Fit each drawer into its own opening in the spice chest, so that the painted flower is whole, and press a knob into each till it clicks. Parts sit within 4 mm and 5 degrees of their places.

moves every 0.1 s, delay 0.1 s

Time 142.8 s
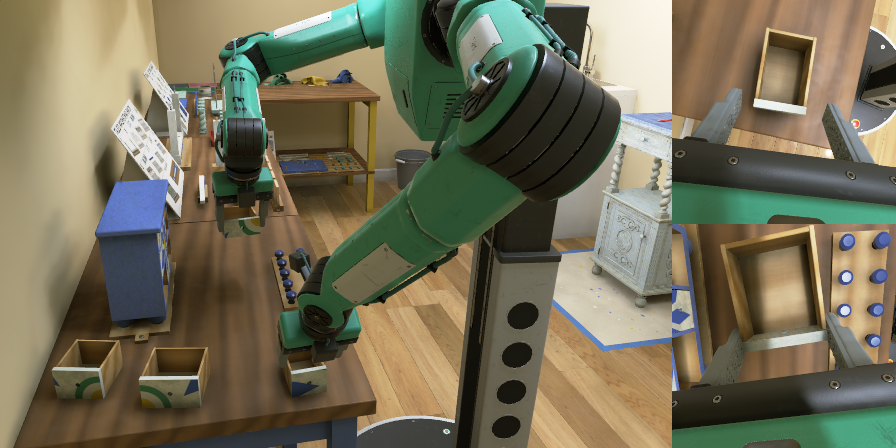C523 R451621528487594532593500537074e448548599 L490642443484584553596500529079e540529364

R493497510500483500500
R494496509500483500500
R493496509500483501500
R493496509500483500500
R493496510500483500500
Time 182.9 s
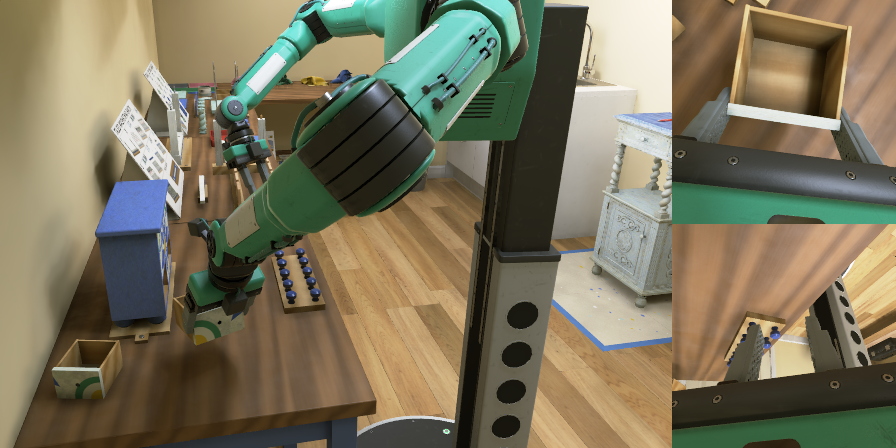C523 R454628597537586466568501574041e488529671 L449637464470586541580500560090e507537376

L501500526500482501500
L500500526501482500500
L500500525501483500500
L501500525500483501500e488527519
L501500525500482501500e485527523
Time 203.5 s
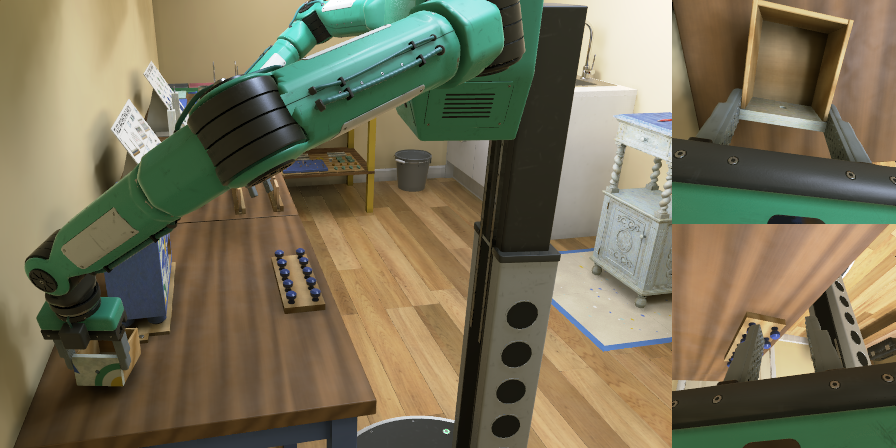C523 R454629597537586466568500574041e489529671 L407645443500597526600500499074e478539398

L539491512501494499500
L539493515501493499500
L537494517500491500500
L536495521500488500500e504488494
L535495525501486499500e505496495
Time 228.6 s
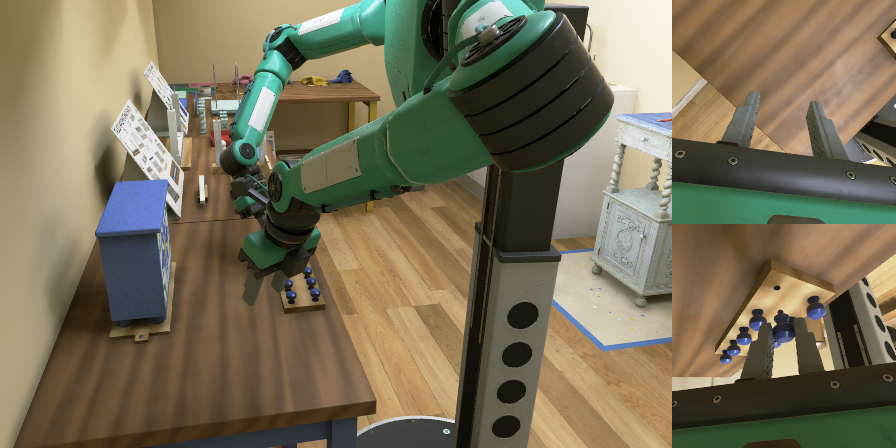C523 R468644558545582465562500579020e468545649 L471616447469590529569500573046e537523364

R500499499500499502500
R499499499501498503500
R497499498502497505500
R494499497503496507500
R492498496504495508500
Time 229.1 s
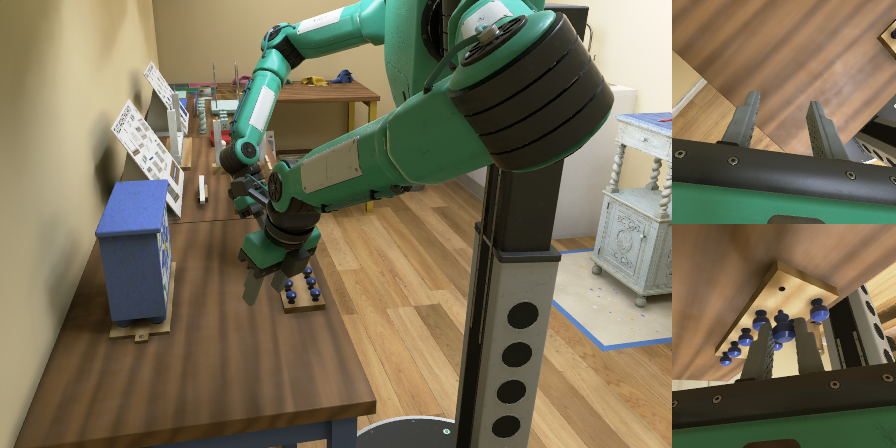C523 R467644557542585468559501581020e467544648 L471616447469590529569500573046e537523364

R491497494505493510500
R489497494505492512500e484487482
R487497494506491513500
R486496493506491514500
R487496493506492514500
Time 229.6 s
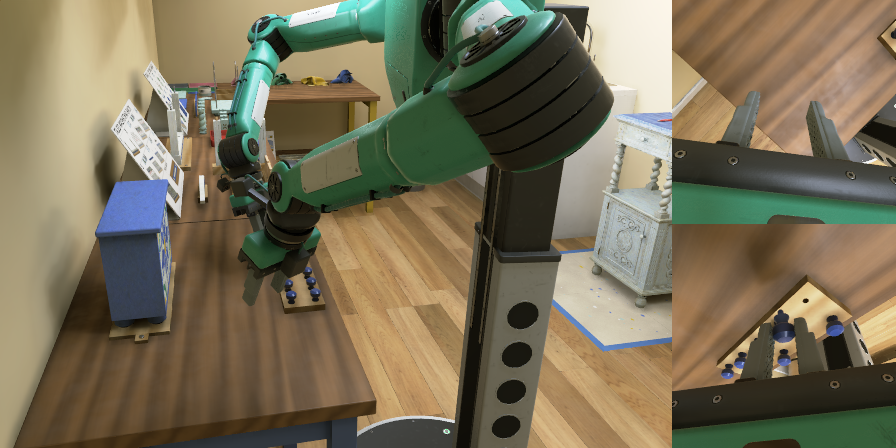C523 R461643554527595482546504589020e460538640 L471616446469590529569500573046e537523364

R487496494507492514500
R487496493507491514500
R486496492506491514500
R486497492505491514500
R487498491505492514500
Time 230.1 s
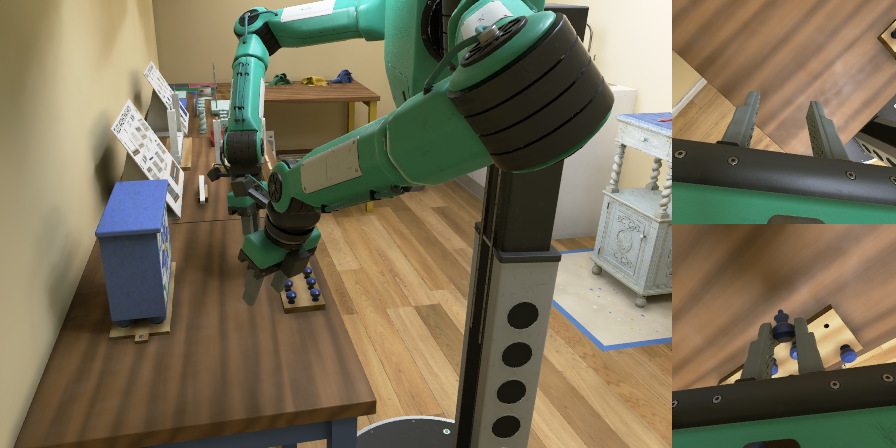C523 R453641549503600496530503595020e453534629 L471616446469590529569500573046e537523364

R487498490504492514500
R487499489503493515500
R486501489502493516500
R486501489501493516500
R487501488501493516500e498512488
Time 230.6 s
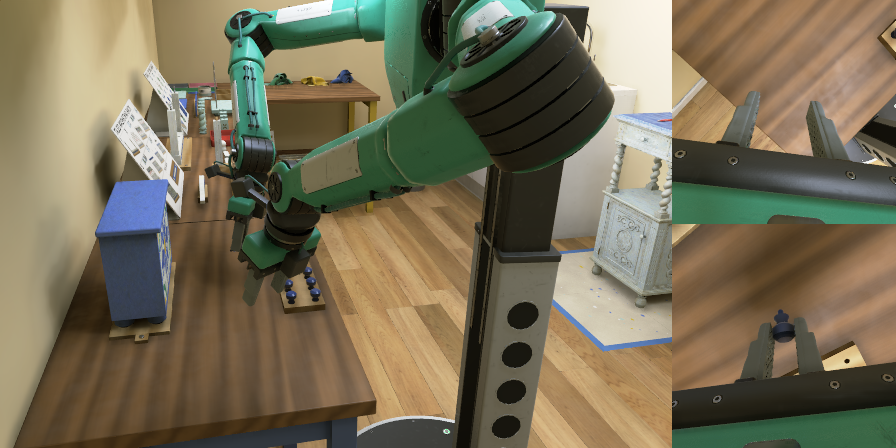C523 R445641543476597501515503599020e449534619 L471616446469590529569500573046e537523364

R487501488500493516500e502519492
R486500488500493516500e502518492
R485500488500493516500
R486501487500494517500
R487500486500493517500e503518490
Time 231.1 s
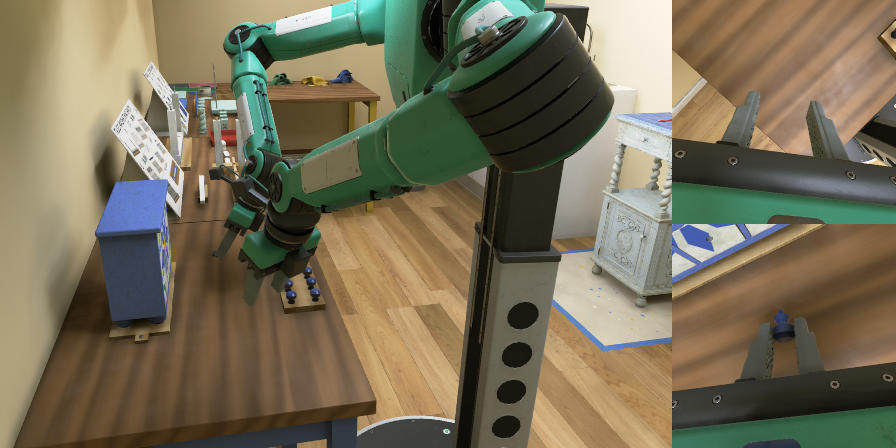C523 R436642536448585497501504600020e449542613 L471616446469590529569500573046e537523364

R487499487500493516500e506522496
R487500489500494515500e505520495
R487500489500494515500e505520495
R487500490500494513500e507520498
R488499491500495511500e505514497
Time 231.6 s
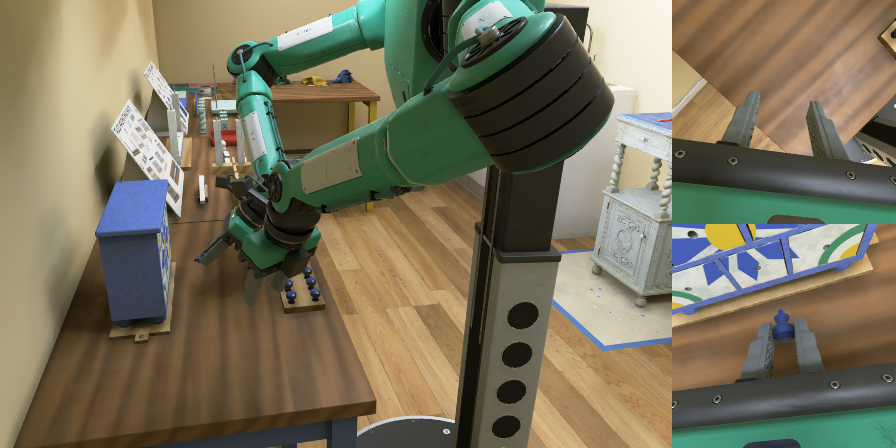C523 R429642529427568490488502599020e451552609 L471616446469590529569500573046e537523364

R488499493500497509500
R488500494500498506500
R490500495499498503500
R491500497
R492500499500500501500
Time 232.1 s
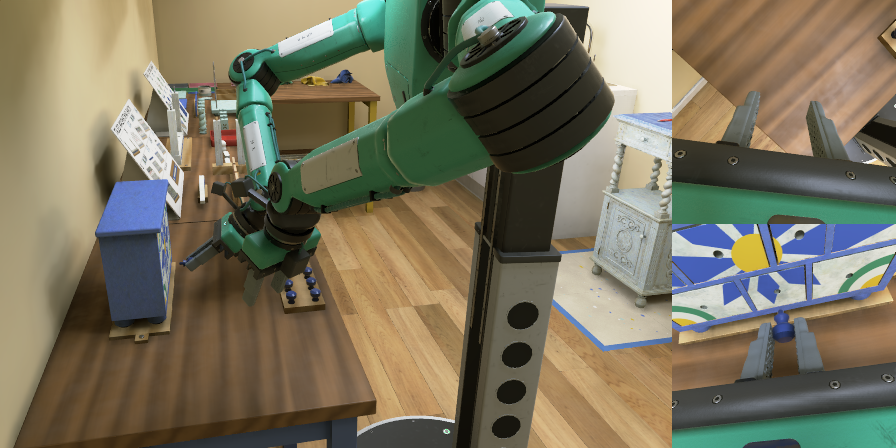C523 R422642525420559486483500599020e452556607 L471616446469590529569500573046e537523364

R494500499
R496500499
R498499500
R499499501
R500499501
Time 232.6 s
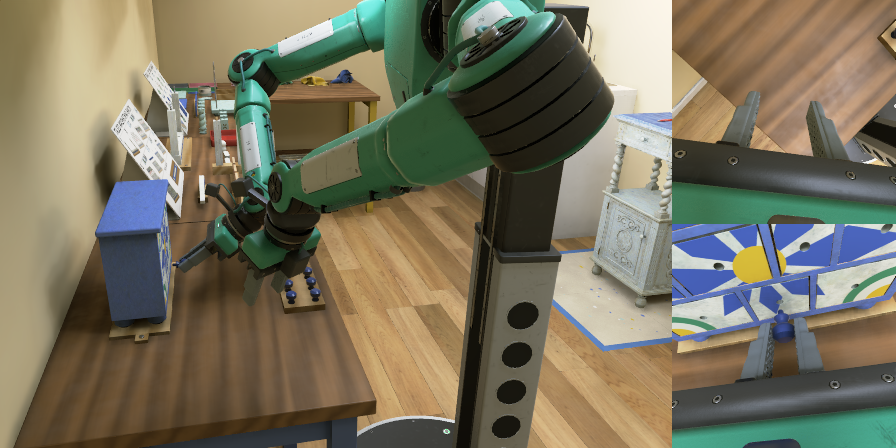C523 R419643524420558487483500599020e452556606 L471616446469590529569500573046e537523364

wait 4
R500499501
R499499500
R498499500500500499500
R498499500
hold
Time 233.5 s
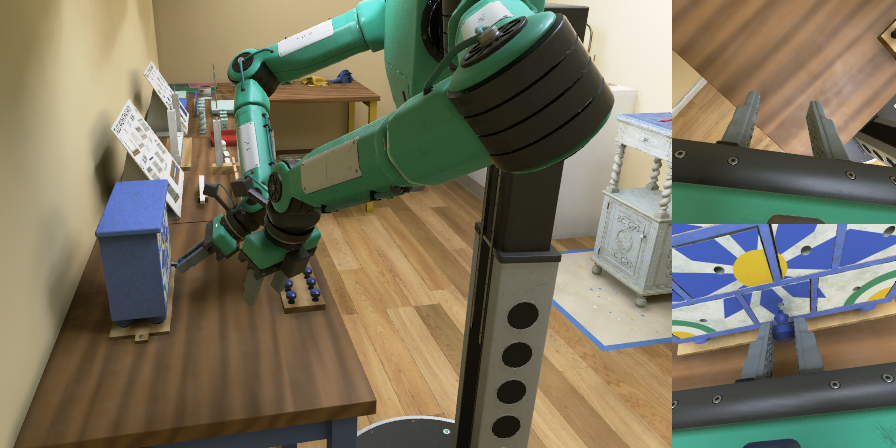C523 R418643524420559487484500599020e452556606 L471616446469590529569500573046e537523364

R499499501
R499499501
R499499501
R499499500
R499499500
